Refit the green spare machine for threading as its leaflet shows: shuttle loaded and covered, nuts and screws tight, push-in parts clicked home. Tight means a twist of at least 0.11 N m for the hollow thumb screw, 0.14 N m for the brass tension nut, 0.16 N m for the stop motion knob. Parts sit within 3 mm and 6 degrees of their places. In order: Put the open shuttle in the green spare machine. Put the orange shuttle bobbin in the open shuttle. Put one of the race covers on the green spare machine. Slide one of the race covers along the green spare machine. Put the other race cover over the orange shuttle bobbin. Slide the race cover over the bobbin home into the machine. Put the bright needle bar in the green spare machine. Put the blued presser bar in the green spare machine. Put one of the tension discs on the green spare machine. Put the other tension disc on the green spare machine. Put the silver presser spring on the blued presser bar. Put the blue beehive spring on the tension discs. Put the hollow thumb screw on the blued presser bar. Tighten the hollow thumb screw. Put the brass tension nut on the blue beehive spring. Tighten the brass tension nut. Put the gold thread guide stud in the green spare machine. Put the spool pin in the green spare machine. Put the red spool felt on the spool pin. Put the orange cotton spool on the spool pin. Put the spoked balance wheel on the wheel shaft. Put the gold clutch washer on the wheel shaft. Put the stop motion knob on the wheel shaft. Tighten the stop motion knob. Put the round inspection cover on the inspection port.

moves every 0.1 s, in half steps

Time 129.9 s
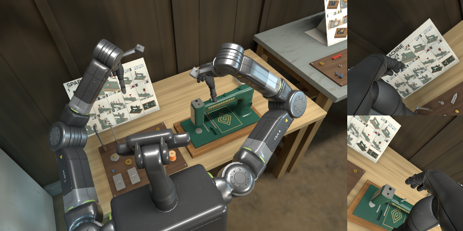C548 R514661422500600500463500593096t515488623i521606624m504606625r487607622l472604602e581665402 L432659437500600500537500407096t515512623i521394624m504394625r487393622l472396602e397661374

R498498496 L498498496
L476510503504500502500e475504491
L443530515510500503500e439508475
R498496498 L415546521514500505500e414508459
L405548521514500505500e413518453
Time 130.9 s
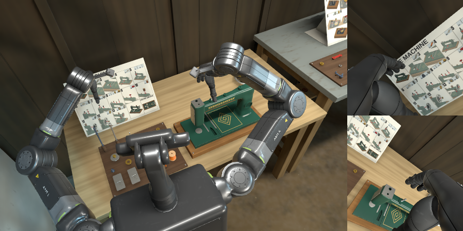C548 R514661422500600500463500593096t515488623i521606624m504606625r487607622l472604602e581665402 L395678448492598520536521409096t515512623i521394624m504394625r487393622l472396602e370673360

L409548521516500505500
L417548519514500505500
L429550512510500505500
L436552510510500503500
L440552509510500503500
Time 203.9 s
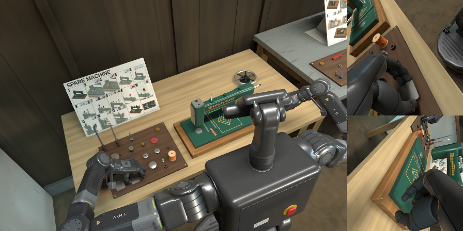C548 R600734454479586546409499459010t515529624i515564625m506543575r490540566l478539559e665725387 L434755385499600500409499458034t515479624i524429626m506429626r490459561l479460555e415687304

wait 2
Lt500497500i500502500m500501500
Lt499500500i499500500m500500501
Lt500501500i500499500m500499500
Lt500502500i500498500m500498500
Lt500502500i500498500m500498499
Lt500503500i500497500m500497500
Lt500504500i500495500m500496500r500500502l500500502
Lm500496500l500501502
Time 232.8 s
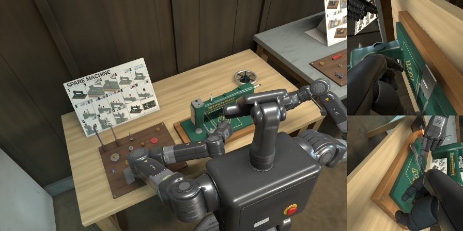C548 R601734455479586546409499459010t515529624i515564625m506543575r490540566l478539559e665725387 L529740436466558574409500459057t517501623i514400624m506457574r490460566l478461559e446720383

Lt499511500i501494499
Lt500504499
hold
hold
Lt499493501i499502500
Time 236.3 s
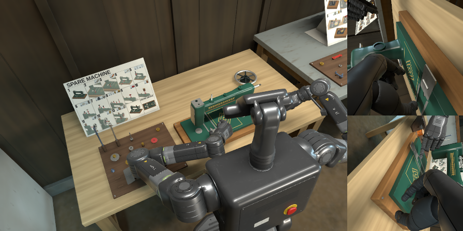C548 R601734455479586546409499459010t515529624i515564625m506543575r490540566l478539559e665725387 L529740436466557575409500459035t515482624i515407627m506457574r490460566l478461559e446720383

Lt500499500i500491498
Lt500498500
Li500493498
Lt500498500
hold
Lt500499500
Lt500499500
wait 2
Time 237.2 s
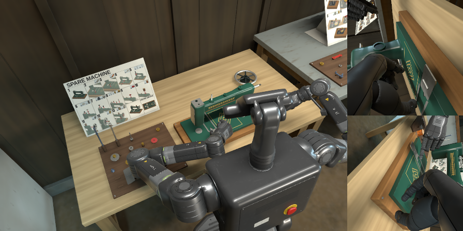C548 R601734455479586546409499459010t515529624i515564625m506543575r490540566l478539559e665725387 L529740436466557575409500459034t515479624i515402626m506457574r490460566l478461559e446720383

hold
Lt500501500i499500500
Lt500503500i500498499
Lt500499500i500501499
Lt500499500i500501499
Lt500499500i500499499
Lt500499500
Li500496498
Lt500499500i500491498
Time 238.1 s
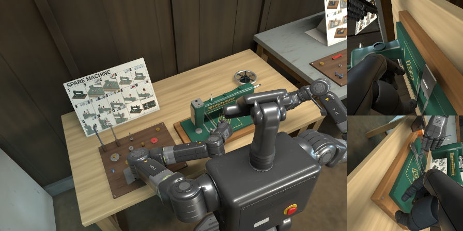C548 R601734455479586546409499459010t515529624i515564625m506543575r490540566l478539559e665725387 L529740436466557575409500459032t515478624i515407627m506457574r490460566l478461559e446720383

Lt500498500
hold
L498504498t500498500i500497499
L498512498t500498500
L496518500
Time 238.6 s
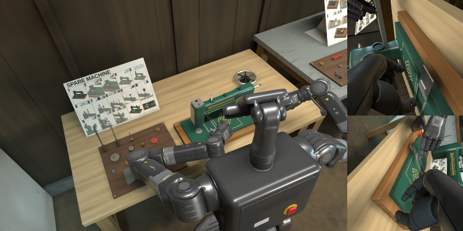C548 R601734455479586546409499459010t515529624i515564625m506543575r490540566l478539559e665725387 L529741436466557575409500459032t515476624i515400626m506457574r490460566l478461559e446721382

L494518500
L494516500t500499500
L496516500
L498512500
Lt500501500i500501500
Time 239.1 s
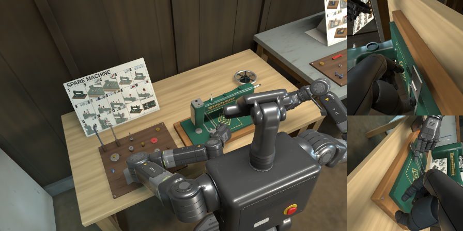C548 R601734455479586546409499459010t515529624i515564625m506543575r490540566l478539559e665725387 L528745437466557574409500458031t515475624i515401626m506457574r490460566l478461559e445723380

Lt501496499i500505501m500500498r500500498l501500498
Lt500499500i500501499m500499500r500500501l501500500
Lm500500501r500500501
Li500495498
Lt500499500i500495498
Lt500498500
hold
Lt500498500i500491498
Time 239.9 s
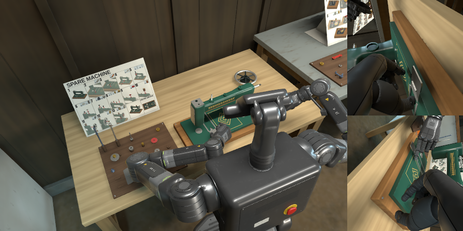C548 R601734455479586546409499459010t515529624i515564625m506543575r490540566l478539559e665725387 L528745437466557575409500459025t515472624i515407627m506457575r490460566l479461559e445723380

Lt500498500
Lt500498500
Lt500498500
Lt500498500
Lt500498500
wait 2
Lt500499500
hold
Lt500501500i500503501m500500499r500500499
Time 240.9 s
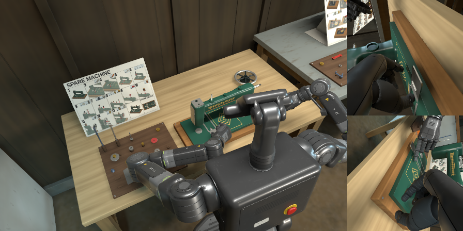C548 R601734455479586546409499459010t515529624i515564625m506543575r490540566l478539559e665725387 L528745437466557575409500459025t515468624i515399625m506457575r490460566l479461559e445723380

Lt500497499i500507502m500500497r500500497l500500498
Lt500499500i500503500m500499500r499500500l500500501
Lt500500501i500501499m500500501l500500501
Lt500501501i500498499r500500502
Lt500499500
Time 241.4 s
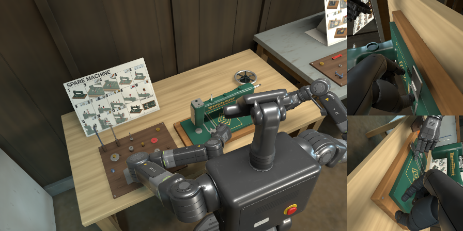C548 R601734455479586546409499459010t515529624i515564625m506543575r490540566l478539559e665725387 L528745437466557575409500459021t515468625i515407627m506457574r490460566l479461560e445723380

Lt500496499
hold
Lt500497500i500491498
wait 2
Lt500498500
Lt500497500
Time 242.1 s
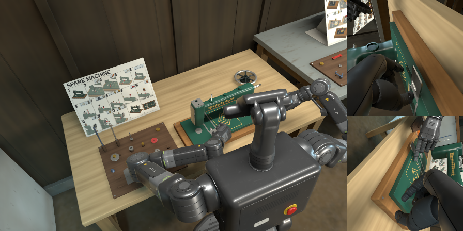C548 R601734455479586546409499459010t515529624i515564625m506543575r490540566l478539559e665725387 L528745437466557575409500459020t515463624i515399625m506457574r490460566l479461560e445723380

hold
Lt500498500
Lt500498500
Lt500498500
Lt500497500
Lt500499500i499500500
Lt500495498i500505501m500500499r500500499l500500499
Lt500499500i500501500m500499500l500501500
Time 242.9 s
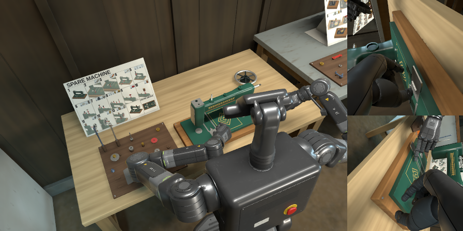C548 R601734455479586546409499459010t515529624i515564625m506543575r490540566l478539559e665725387 L528745437466557575409500459012t516456624i515402626m506457574r490460566l479461559e445723380

Lt499499500i500503500m500499500l500501500
Li500503499m500500501
hold
Li500504500r500500501l500499500
Li500505500
Li500506500
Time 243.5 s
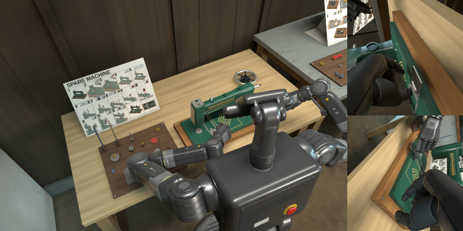C548 R601734455479586546409499459010t515529624i515564625m506543575r490540566l478539559e665725387 L528745437466557575409500459010t515457624i515407625m506456575r490460566l479461560e445723380

Li500505500m500500499
Lt500502500i500505500
Li500505500
Li500505500
Li500505500
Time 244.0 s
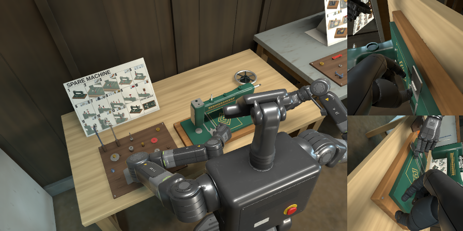C548 R601734455479586546409499459010t515529624i515564625m506543575r490540566l478539559e665725387 L528745437466557575409500459007t515458624i515416625m506456574r490460566l478461560e445723380

Li500505500
Li500505500
Li500505500
Li500505500
Li500505500
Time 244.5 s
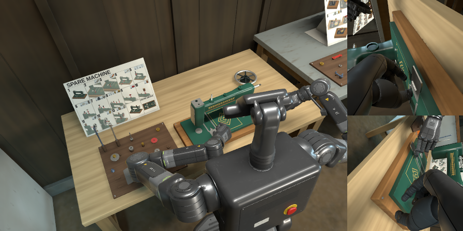C548 R601734455479586546409499459010t515529624i515564625m506543575r490540566l478539559e665725387 L528745437466557575409500459003t515458624i515424625m506456574r490460566l478461560e445723380

Lt500501500i499505500
Li499505500
Li500505500
Li500505500
Lt500502500i500506500
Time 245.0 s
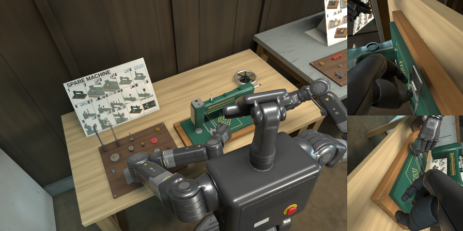C548 R601734455479586546409499459010t515529624i515564625m506543575r490540566l478539559e665725387 L528745437466557575409500459001t515459624i515430625m506457574r490460566l478461560e445723380

Li500505500
Li500506500
Lt500502500i500506500
Li501506500
Li501506500
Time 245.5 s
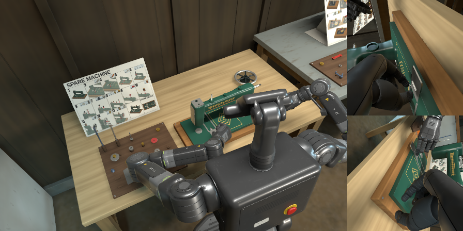C548 R601734455479586546409499459010t515529624i515564625m506543575r490540566l478539559e665725387 L528745437466557575409500459000t514462624i515439626m506457574r490460566l478461560e445723380

Lt501501500i501506500
Li501506500
Lt500501500i500506499
Lt500499500i500503499
Lt501493498i501507497m500500499r500500498l500500499
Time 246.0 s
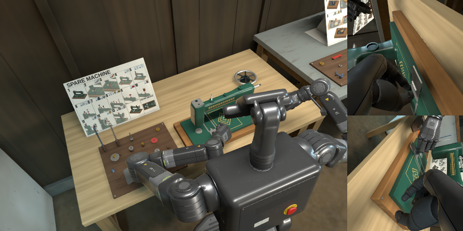C548 R601734455479586546409499459010t515529624i515564625m506543575r490540566l478539559e665725387 L528745437466557575409500459000t515462624i517448625m506456574r490460566l478461560e445723380

Lt500498500i500502500m500500501r500500499l501500500
Lt500497501
Lm500500501r500500501
L500500500t500495500
L500502500t500492497i501508497m500500499r500499500l500500499
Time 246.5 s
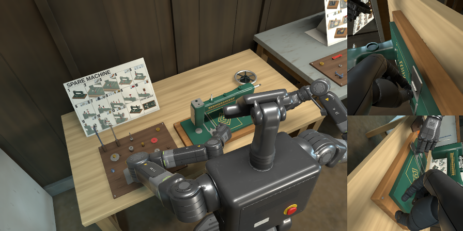C548 R601734455479586546409499459010t515529624i515564625m506543575r490540566l478539559e665725387 L528745437466557575409500459000t515460625i516448626m506457575r490460566l479461560e445723380

L500504500t501486495i502514495m500500497r500500497l500500497
L500504500t502482492i503519492
L500504500m500500497r500500497l500500497
L500504500t502484493i503517493m500500497r500500497l500500498
Lt502483493m500500497r500500497l501499498
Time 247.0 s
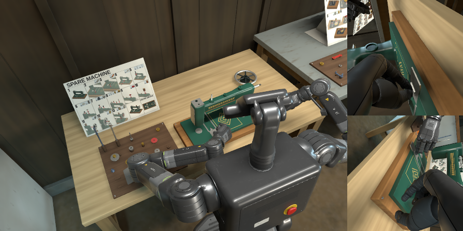C548 R601734455479586546409499459010t515529624i515564625m506543575r490540566l478539559e665725387 L529746437466557575409500459000t514459624i518451625m506456570r491460562l479461556e445724380

L498506498i501517492m500500497r500500497l501499498
L498502500t502490497i501508497m500500497r500500497l500499498
L496502502t502488496i501510496m500500497r499499498
L494504504t503481493i502517493m500500497l500499498
L492502506r499499498l500499498
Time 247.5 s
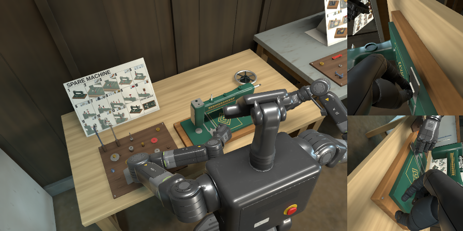C548 R601734455479586546409499459010t515529624i515564625m506543575r490540566l478539559e665725387 L529747438466557575409500459000t514460624i517451625m506456565r490459558l479459553e445724380

L492500508t502485495i502513495m500499498r500499498
L494500508t502496499i500499500m500500501r500499501l500501501
L494500508t502497500i500498501m500500505r500500504l500502504
L493500510m500501507r500501506l501502505
L491502515m500500506r500501506l501501505
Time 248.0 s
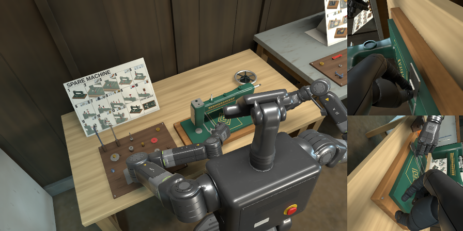C548 R601734455479586546409499459010t515529624i515564625m506543575r490540566l478539559e665725387 L528747440466557575409500459000t514461625i517449625m506457569r490459561l478460555e445723380

L491502517t502487496i502509497m500500503r500500503
L491502517t502486495i502511496m500500499r500499499l500499499
L491502515t502488496i501510497m500500497r500500497l500500498
L491504511i501508497r500500497l500500498
Li501509497m500500497r500500498l500500498
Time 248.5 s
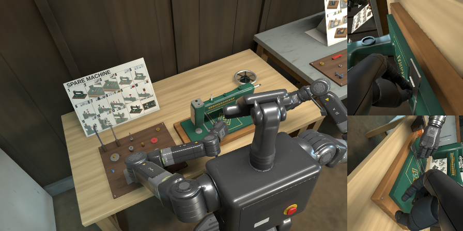C548 R601734455479586546409499459010t515529624i515564625m506543575r490540566l478539559e665725387 L526747443466557575409500459000t514459625i517450625m506457569r490459561l479461556e444722380

Lt502498499i500499500m500500501r500499500l500499500
Lm500500503r500500502l500500502
Lt503483494i503514494m500500503
Lt503479492i503519492m500499498r500500498l500500499
L498506500m500500497
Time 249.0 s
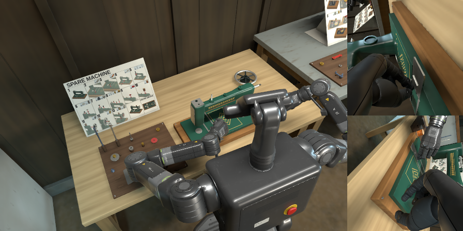C548 R601734455479586546409499459010t515529624i515564625m506543575r490540566l478539559e665725387 L526746444466556575409501459000t513456624i521450625m506456569r490459561l478460556e444721380

L496510500m500500497l501499498
L492504504m500500497r500499497l501499498
L492500506t505484494i501516493m500500497l500499498
Lm500500497r500499497l500500498
L498500502i501516493m500500497l500500498
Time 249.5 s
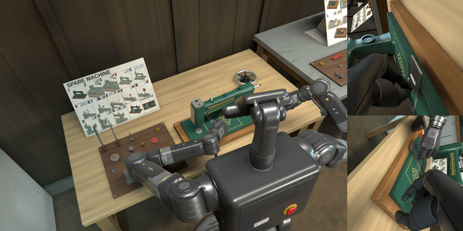C548 R601734455479586546409499459010t515529624i515564625m506543575r490540566l478539559e665725387 L525746445466557575409500459000t511456624i517450625m506456565r490458557l479459553e443721380

Lt506486495i502515494m500499498l500499498
Lt505486495l500499499
Lt505489497i500511496m500499500
Lt504500500i499499500m500501503r500501503l501501502
Lm500501506r500501505l501502505
Li499499500m500501508r500501506l500502506
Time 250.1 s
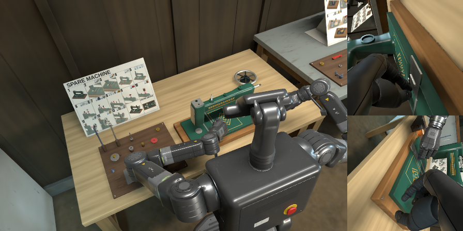C548 R601734455479586546409499459010t515529624i515564625m506543575r490540566l478539559e665725387 L525747445466557575409500459000t512460625i517450625m506456568r490459560l479460555e443721380

Lm500500506r500501505l500501505
Lm500500504r500501504
Lm500500503l500500502
Lr500500502
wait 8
L498492498
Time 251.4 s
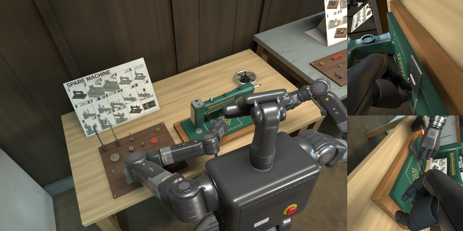C548 R601734455479586546409499459010t515529624i515564625m506543575r490540566l478539559e665725387 L525747445466557575409500459000t512460625i517450625m506457574r490460566l479461559e443721380

L500486496
L505486484
L512494469
L518498461
L520498459
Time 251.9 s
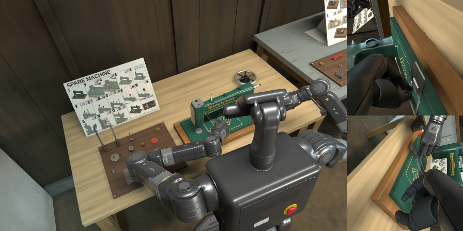C548 R601734455479586546409499459010t515529624i515564625m506543575r490540566l478539559e665725387 L527745441466557575409500459000t512460625i517450625m506457574r490460566l479461559e445722380

L518498459
L514500461
L509504475
L503510490
hold
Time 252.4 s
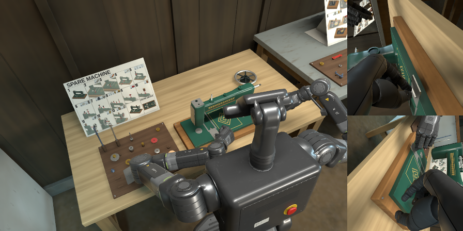C548 R601734455479586546409499459010t515529624i515564625m506543575r490540566l478539559e665725387 L531745433466557575409500458000t512460625i517450625m506457574r490460566l479461559e448726380

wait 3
L498500500
hold
L498502498
hold
L498502498
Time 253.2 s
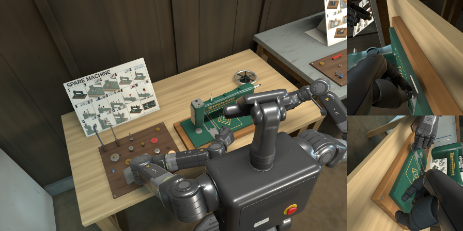C548 R601734455479586546409499459010t515529624i515564625m506543575r490540566l478539559e665725387 L531747433466557575409500459000t512460625i517450625m506457574r490460566l479461559e447727379

L498502500
L498502502
L496502504
L496502506
L494502506
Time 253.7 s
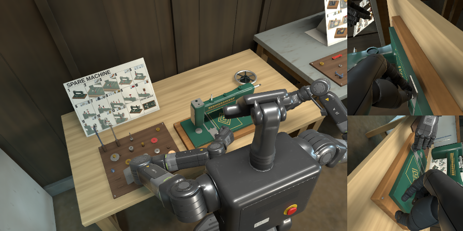C548 R601734455479586546409499459010t515529624i515564625m506543575r490540566l478539559e665725387 L531747433466557575409500459000t512460625i517450625m506457574r490460566l479461559e447727379

L494502508
L494502508
L494500506
L494502506
L492502508
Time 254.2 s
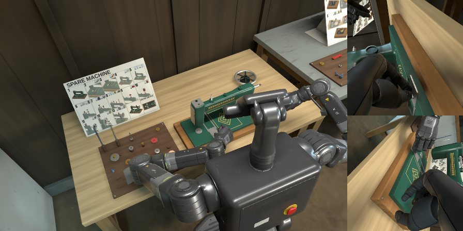C548 R601734455479586546409499459010t515529624i515564625m506543575r490540566l478539559e665725387 L530747435466557575409500459000t512460625i517450625m506457574r490460566l479461559e447726379

L492500508
hold
L494500506
L494502508t503496499i500501500
L494500508
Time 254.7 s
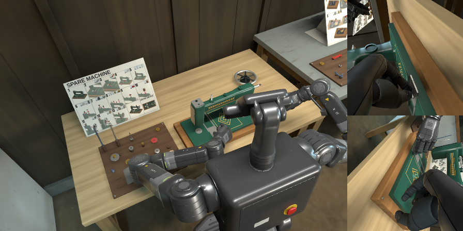C548 R601734455479586546409499459010t515529624i515564625m506543575r490540566l478539559e665725387 L529747437466557575409500459000t512460625i517450625m506457574r490460566l479461559e446725379

Lt504491498i501505498
Lt505481493i503516493m500500497r500500497l500500497
Lt505480493i504518493l501500497
Li503518493m500500497r500500497
Lt505483494i503516493m500500497r500500497l501499498
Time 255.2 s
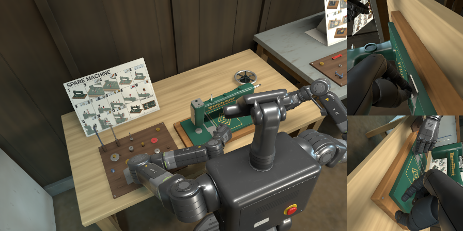C548 R601734455479586546409499459010t515529624i515564625m506543575r490540566l478539559e665725387 L529747437466557575409500459000t510458624i517452625m506456571r490460563l479460556e446725379

Lt505499500i500498501m500500497l500500498
L498502498m500500499r500499500l499500500
L494502502t505490497i501507497m500500502r500500502l500501502
L492502506t505482494i503516494m500500499r499499499l500499500
L491502511t505480493i503517493m500500497r500500497l501499498
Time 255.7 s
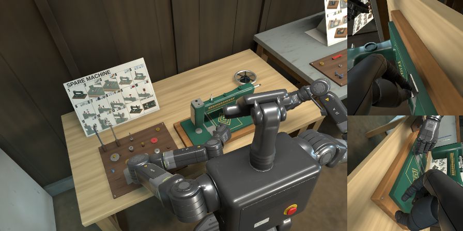C548 R601734455479586546409499459010t515529624i515564625m506543575r490540566l478539559e665725387 L528747438466557575409500459000t511458624i517450625m506456569r490459562l479460556e445725379

L491500513i503517493
L491500513t505491497i502508497m500500497r500499497l500500498
L491500515t505499500i500501500m500499500r500499500l500501500
L491502515t505498500m500500504r500500503l500501502
L491502515t505484494i502514494m500500503r500500502l500500502
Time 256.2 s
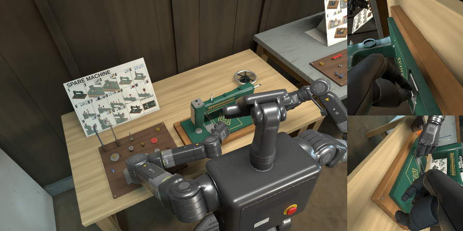C548 R601734455479586546409499459010t515529624i515564625m506543575r490540566l478539559e665725387 L527747441466557575409500459000t512459625i517449625m506456568r490459561l479460555e444724379

L491500515m500500499r500500499l500499499
L491502515i502515494
L489504515t505483494i500515493m500500497r499500497l500499498
L487504515t505484494m500500497r499499498l500499498
L487504517t504495499i497503499m500500499r500499500l501500500
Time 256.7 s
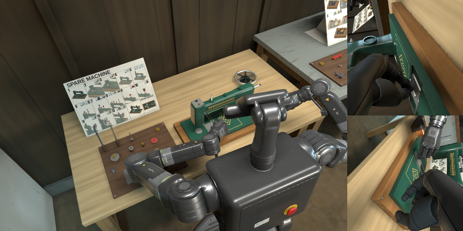C548 R601734454479586546409499459010t515529624i515564625m506543575r490540566l478539559e665725387 L526746444467557575409500459000t511455624i520451625m506456565r490458558l478459553e444722379

L487504517t505486495i499513494l501500500
L489500515t505487495r500500499
L493496514t504500500i499499500m500500501r500501500l500500501
L493498512m500500504r500501503l500501503
L493500512m500500506r500501505l500502504
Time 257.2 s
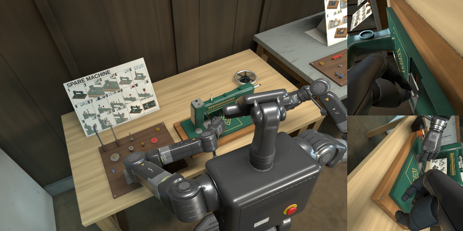C548 R601734455479586546409499459010t515529624i515564625m506543575r490540566l478539559e665725387 L523746448466557574409500458000t511459624i517449625m506456568r490459560l479460555e443721379

L493500512t506480493i503518493m500500503r500500503l500501502
L493502512m500500498r500499498l500499498
L493502512m500500497r500500497l501499498
L493502510t505500501i499498501r500500498l500500499
Lt506501501m500500502r500501502l500501502
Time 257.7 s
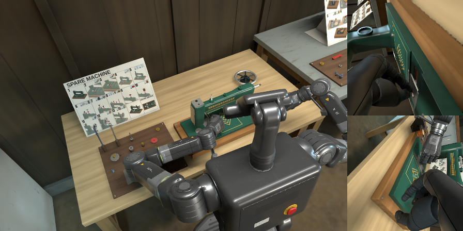C548 R601734455479586546409499459010t515529624i515564625m506543575r490540566l478539559e665725387 L522747451466557575409500459000t509457624i518452625m506456567r490459560l479460554e442720379

Lm500500504r500501504l500501503
Lt506486495i502511496m500500503r500500502l501500502
Lt506484494i503513495m500500499r500499499l500499499
L498502500i502513495m500500497r500500497l500499498
Lt505495499i500504499r500500498
